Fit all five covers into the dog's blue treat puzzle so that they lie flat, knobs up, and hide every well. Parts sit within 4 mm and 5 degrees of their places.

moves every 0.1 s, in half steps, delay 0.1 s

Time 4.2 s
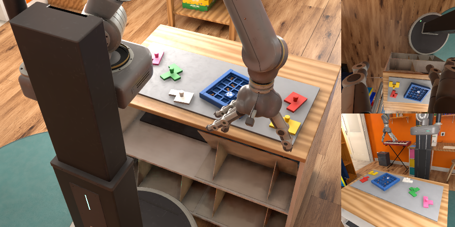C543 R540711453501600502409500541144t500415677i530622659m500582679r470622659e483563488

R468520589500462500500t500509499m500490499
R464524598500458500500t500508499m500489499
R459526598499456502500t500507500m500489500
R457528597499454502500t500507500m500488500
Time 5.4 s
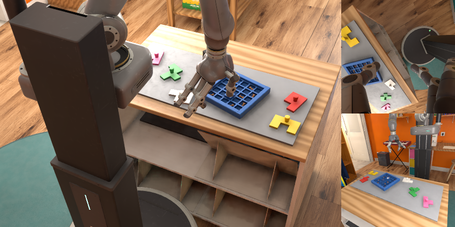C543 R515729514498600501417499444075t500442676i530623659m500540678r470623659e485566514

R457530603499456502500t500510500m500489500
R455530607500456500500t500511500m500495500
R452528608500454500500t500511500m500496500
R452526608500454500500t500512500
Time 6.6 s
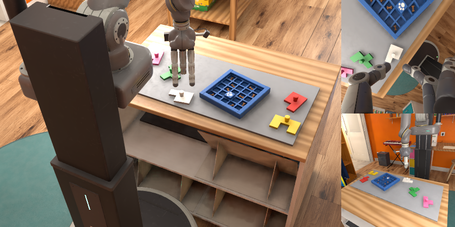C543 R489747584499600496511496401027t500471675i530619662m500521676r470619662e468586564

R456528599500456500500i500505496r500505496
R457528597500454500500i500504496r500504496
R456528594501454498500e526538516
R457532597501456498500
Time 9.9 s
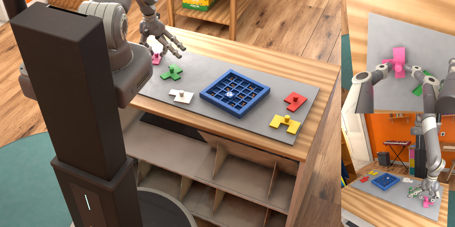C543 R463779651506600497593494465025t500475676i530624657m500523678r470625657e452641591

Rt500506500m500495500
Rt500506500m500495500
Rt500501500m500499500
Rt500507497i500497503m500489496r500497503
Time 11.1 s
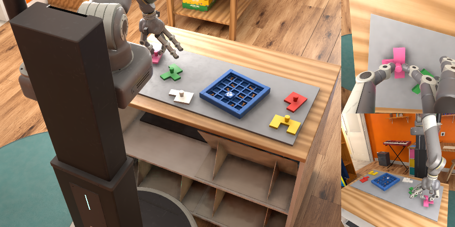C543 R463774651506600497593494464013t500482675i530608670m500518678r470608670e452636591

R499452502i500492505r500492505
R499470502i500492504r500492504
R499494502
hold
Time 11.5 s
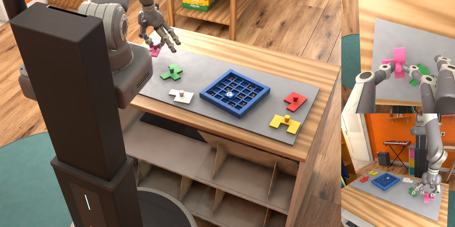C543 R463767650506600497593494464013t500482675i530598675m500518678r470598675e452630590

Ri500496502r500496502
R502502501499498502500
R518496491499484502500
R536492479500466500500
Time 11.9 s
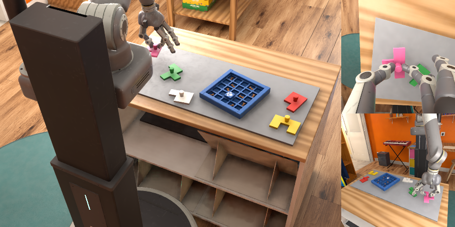C543 R464767649505600497595494470013t500482675i530595677m500518678r470595677e454629589

R550492468500452500500
R558498461500442500500
R561502458498438499500
R563506454498436499500
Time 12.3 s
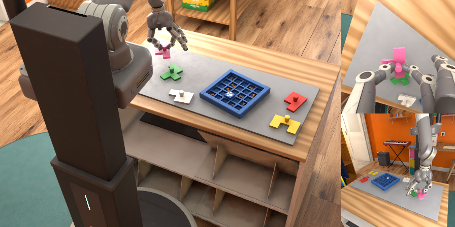C543 R477765641507600499599494511013t500482675i530594677m500518678r470594677e464622585

R564506452500436500500
R567506451500436500500
R565502455497436501500e614482436
R563502454497438501500e617488429
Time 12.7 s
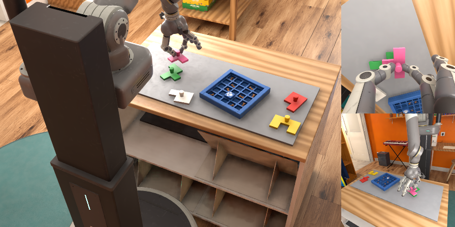C543 R492766630506600503581494558013t500482675i530594677m500518678r470594677e479618577

R566502453500438500500e612490424
R565502455500436500500e608496420
R562502456498436499500e608504414
R560504455498436499500e606510408
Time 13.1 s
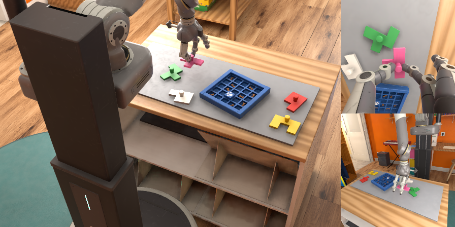C543 R507766620504600505543493590013t500482675i530594677m500518678r470594677e495617566

R563504454500436500500e602514404
R564502452500436500500
R565502451500436500500
R565502451500436500500
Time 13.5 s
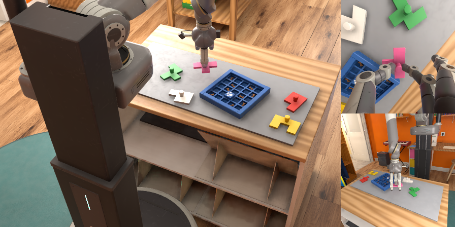C543 R521765610502600507495493600013t500482675i530594677m500518678r470594677e509618551

R564504452500438500500
R561504458500438500500
R557510463498442499500
R552516469498450499500
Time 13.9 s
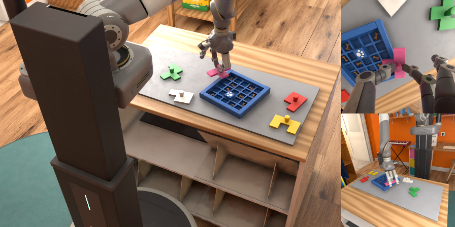C543 R535766601498600507450493586013t500482675i530594677m500518678r470594677e519623536

R536522475500464500500m500471486
R519526482500480500500
R506518492501490498500
hold
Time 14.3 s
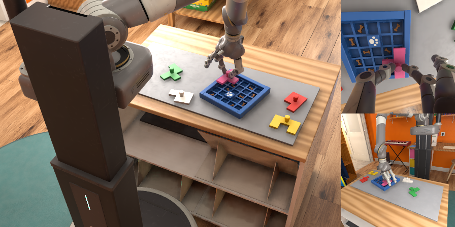C543 R541770596496600507434492575013t500482675i530594677m500518678r470594677e522628532

hold
hold
hold
R496502500
R494500499
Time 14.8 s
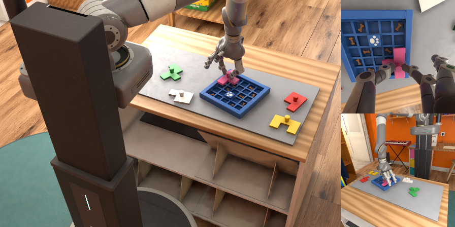C543 R540770596497600507434493575013t500482675i530594677m500518678r470594677e522628532

hold
hold
hold
R495506502499498502500
R495510502
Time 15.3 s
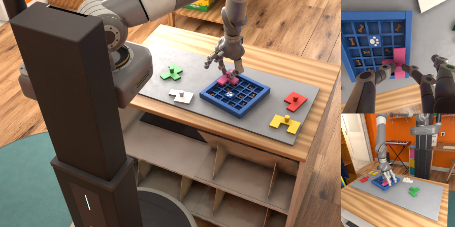C543 R540770596497600507434493575013t500482675i530594677m500518678r470594677e522628532

R496512500499500502500
R496512500
R496510500
R496510500
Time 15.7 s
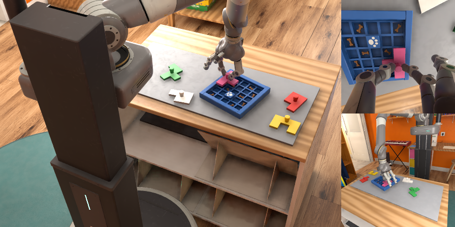C543 R540772596495600507434492574013t500482675i530594677m500518678r470594677e523630532

R497510503e519530463
R497510503e519530465
hold
hold
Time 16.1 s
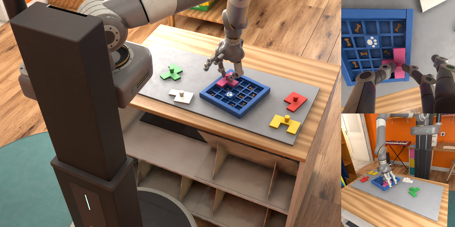C543 R540774596495600507434492575013t500482675i530594677m500518678r470594677e523632531

hold
hold
R495504502
R495506502t500514495m500478490
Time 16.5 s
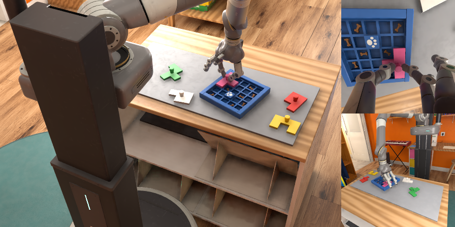C543 R540774596495600507434492575013t500482675i530594677m500518678r470594677e523632531

R497506503t500505498m500492497
R497506503t500499500m500501500
Rt500498500m500502500
R496504500t500497500m500503500
Rt500496500m500504500
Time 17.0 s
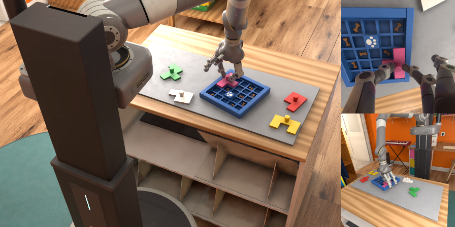C543 R540775597495600507434492574018t500479676i530594677m500520678r470594677e523633532

R496500500t500488500i500515492m500510500r500515492
R496484500t500486500i500522487r500522487
R494466499t500490500i500522486m500506500r500523486
R468456492t500497500i500516489r500516489
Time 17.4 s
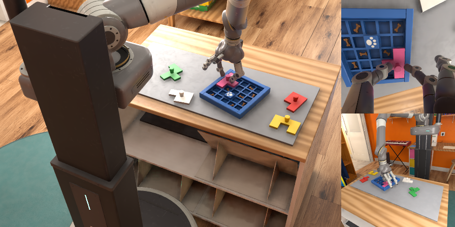C543 R540772597495600507434492574036t500469676i530610668m500528678r470610668e523629531

R440456483i500511492r500510492
R418472477498502499500r500505495
R407492472i500503497r500503497
R401504467498502499500i500502498r500504496e497474488
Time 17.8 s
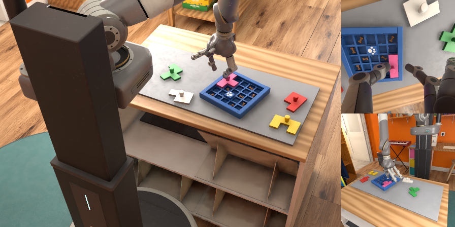C543 R526764592496600507434492575038t500468676i530623659m500529678r470621661e518616533

R399504466498502499500r500503497e494474495
R398506468498502499500e487474505
R398510468496502498500r500503497e483480512
R406518470496502500500r500503497e486492516
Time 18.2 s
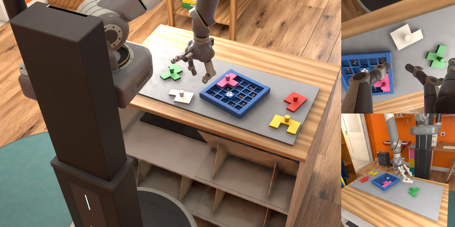C543 R505764586497600506435493576038t500468676i530624657m500529678r470619662e509608544

R423526475497504501500r500506495e490500517
R447532482e501514507
R466536487
R485524491r500503497
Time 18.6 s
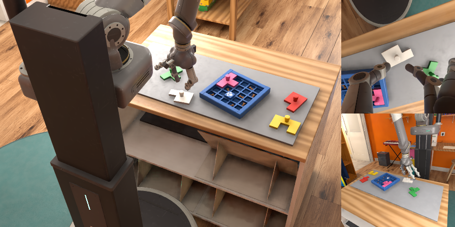C543 R491769582497600505437494577038t500468676i530624657m500529678r470623659e502610554

hold
R494506495
hold
hold
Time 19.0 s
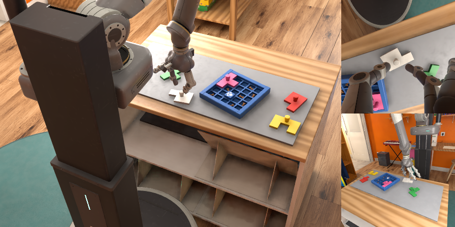C543 R490771581496600505437494577038t500468676i530624657m500529678r470624657e503611554

hold
hold
R495504497
R497504497
hold
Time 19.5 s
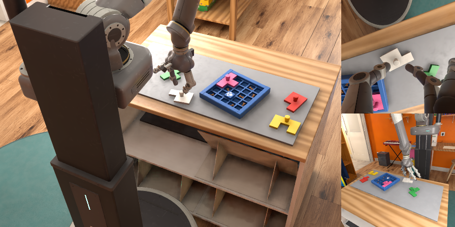C543 R491771581496600505437494577038t500468676i530624657m500529678r470624657e503611554

hold
R493506497
hold
R493514497
R495526496
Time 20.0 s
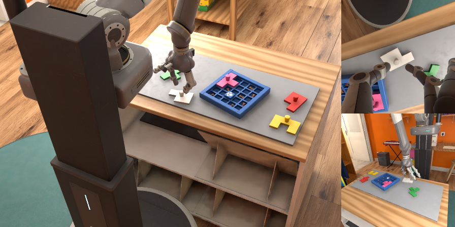C543 R491771581496600505437494577038t500468676i530624657m500529678r470624657e503611554

R496534494
R497534497501500498500
R496530498t500505500m500495500
R495522496
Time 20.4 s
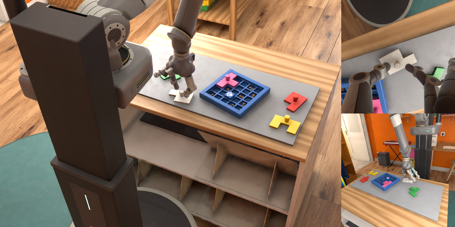C543 R491778581497600505437494577037t500468676i530624657m500529678r470624657e506618554

R497514497t500505500m500495500
R496508498t500505500m500495500
Rt500505500m500495500
Rt500505500m500495500
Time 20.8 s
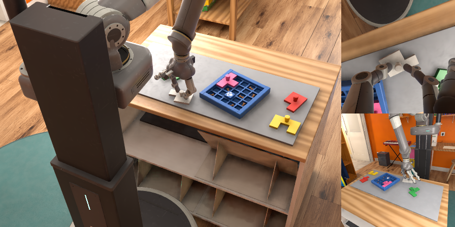C543 R491779581497600506437494577025t500474676i530624657m500522678r470624657e506619554

Rt500505500m500495500
Rt500505500m500495500
Rt500505500m500495500
Rt500503499m500495498
Rt500509496i500495504m500484493r500495505
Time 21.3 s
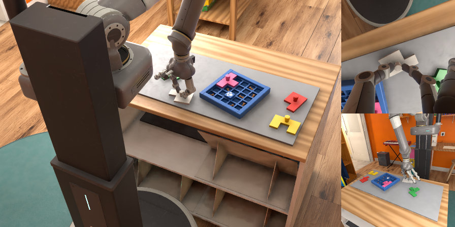C543 R491779581497600506437494577016t500479676i530624657m500518678r470624657e506619554

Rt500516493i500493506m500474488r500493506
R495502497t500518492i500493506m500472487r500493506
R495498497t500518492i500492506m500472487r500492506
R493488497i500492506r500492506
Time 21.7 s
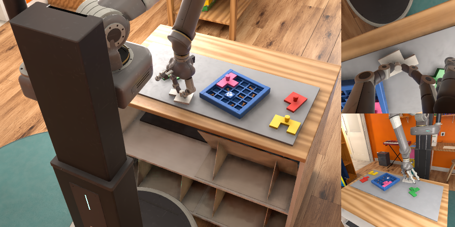C543 R491778581497600506437494577013t500480675i530617663m500517677r470617663e506618554

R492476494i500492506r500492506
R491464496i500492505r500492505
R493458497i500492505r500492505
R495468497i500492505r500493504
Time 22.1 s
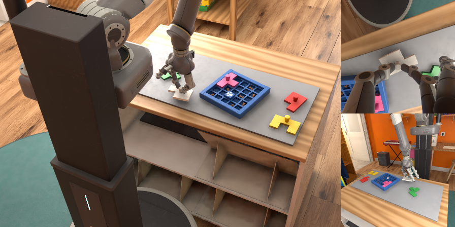C543 R491770581497600506437494577013t500480675i530607670m500516677r470607670e503610553

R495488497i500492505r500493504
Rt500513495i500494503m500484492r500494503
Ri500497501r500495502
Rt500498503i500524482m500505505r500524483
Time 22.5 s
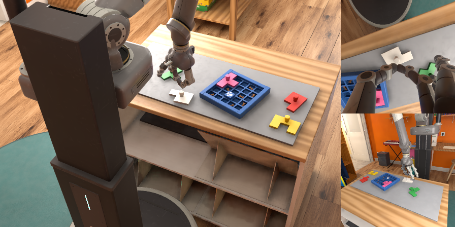C543 R491768581497600506437494577000t500488673i530599674m500505673r470599674e501607554

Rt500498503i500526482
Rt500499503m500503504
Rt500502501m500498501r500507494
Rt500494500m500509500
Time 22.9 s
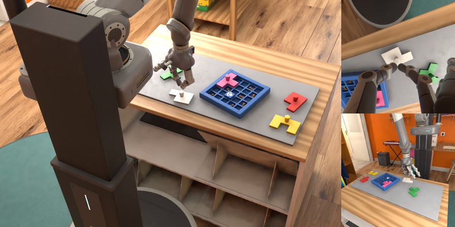C543 R491768581497600506437494577000t500486676i530624657m500508678r470624657e501607554

R493508497t500485500m500518500
R493510497t500482500m500521500
R495512496
R495512496m500507500
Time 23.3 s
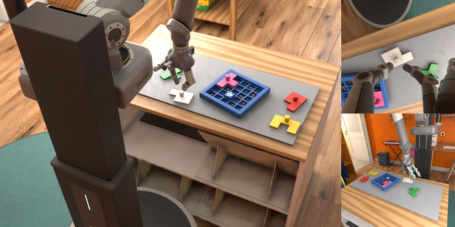C543 R491769581497600506437494577033t500471676i530625657m500527678r470625657e501608554

R494510495
R493508497
hold
hold
R494524493e520512485
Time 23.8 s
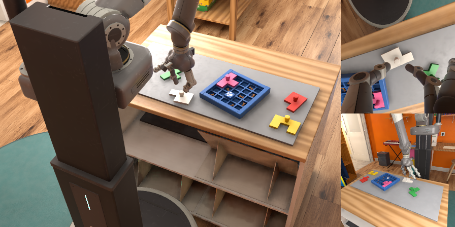C543 R491769581497600506437494577038t500468676i530625657m500530678r470625657e502609554

R497540492e526528488
R497542497e533534482
R498534499t500504500m500496500
R496526498t500505500m500495500
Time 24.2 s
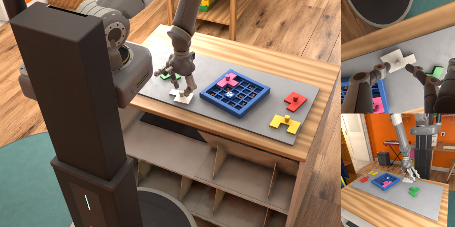C543 R491776580497600505437494577038t500468676i530625657m500530678r470625657e504616555

R494520499t500505500
R496512500t500505500m500495500
R496508498t500505500m500495500
Rt500505500m500495500
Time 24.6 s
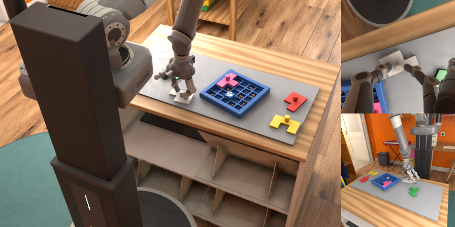C543 R491779580497600506437494577027t500474676i530625657m500524678r470625657e505619555

Rt500505500m500495500
Rt500505500m500495500
Rt500505500m500495500
Rt500501500m500499500
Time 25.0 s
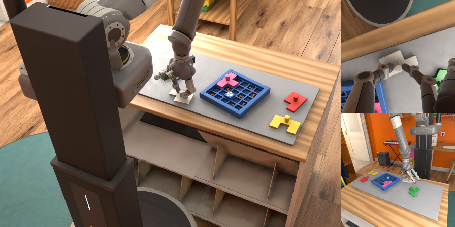C543 R491779580497600506437494577016t500479676i530625657m500519679r470625657e506619555

Rt500506497i500497503m500489495r500498501
Rt500513494i500493506m500479490r500495505
R495504497t500518492m500472486r500493506
R495500497i500492506m500473488r500492506
R495494497t500518493i500492506r500492506
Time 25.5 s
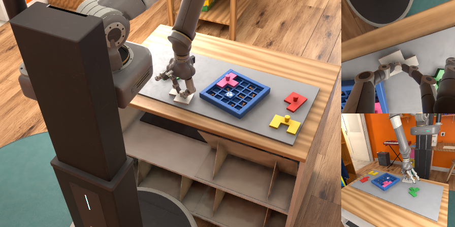C543 R491779580497600506437494577013t500480675i530618662m500517677r470619662e505618555

R495482496i500492506r500492506
R496472494i500492505r500492505
R494460493t500517493i500492505r500492505
R494458493i500492505r500492505
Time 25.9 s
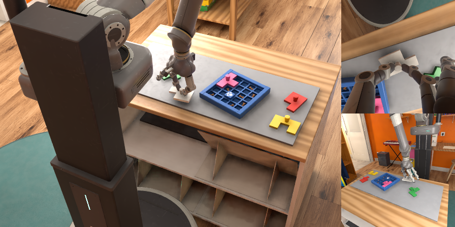C543 R492773580497600506437494577013t500480675i530609669m500517677r470609669e502611554

R494474495497500501500i500492505r500492505
Ri500493504r500492505e516490474
hold
hold
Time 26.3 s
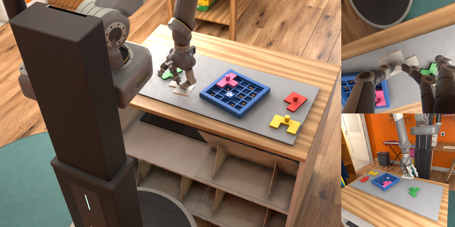C543 R492767580497600505437494577013t500480675i530600674m500517677r470600674e498606556

hold
hold
R503494495500516500500
R515482496500534500500i500498500r500501499
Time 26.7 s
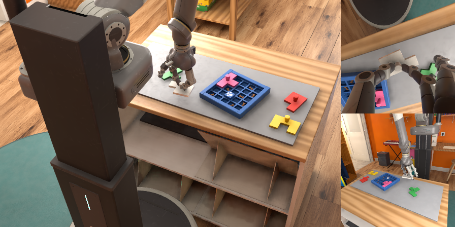C543 R492767580496600505438494578013t500480675i530599675m500517677r470598676e499605555

R528482497501550498500e546486433
R534492498498562499500i500498501r500500499e549496437
R538496500498566499500i500497501r500498500e547500440
R537498497498566499500r500497501
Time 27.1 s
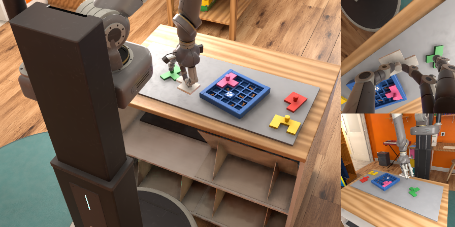C543 R502762580500600505481495598013t500480675i530596676m500517677r470598675e500601550

R537502495500566500500
R538504498501566498500
R539506502499566497500
R540506503498566499500
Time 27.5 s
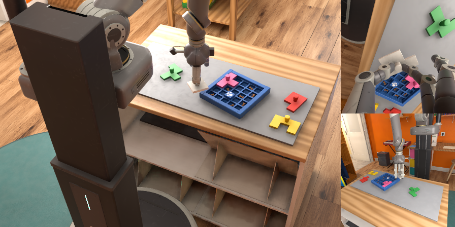C543 R512762579503600505532495594013t500480675i530594676m500517677r470596676e500601550

R542506500500566500500
R544508500501566498500e552520449
R540510503499566497500e551524451
R542510504499566497500e551526451
